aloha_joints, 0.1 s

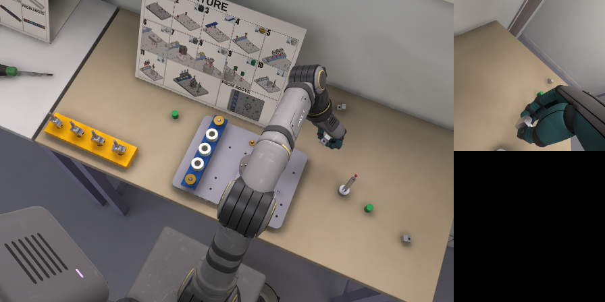R joints 4 27 6 77 -32 83 108, 516 -85 117, 2 11 -99, -19 -98 -12, 11, tips 10 33 104, 19 57 106, 5 55 107. Torso joints 475. Base. Camera 9 -63 1126, 34 16 -93, 44 -90 1
[0.076, 0.479, 0.102, 1.351, -0.567, 1.457, 1.882, 0.13, 0.010, 0.033, 0.104, 0.019, 0.057, 0.106, 0.005, 0.055, 0.107, 0.475, 0.000, 0.000, 0.000]

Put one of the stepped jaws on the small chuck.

[0.076, 0.344, 0.136, 1.534, -0.594, 1.329, 1.757, 0.00, 0.010, 0.042, 0.101, 0.019, 0.054, 0.106, 0.005, 0.047, 0.104, 0.475, 0.000, 0.000, 0.000]
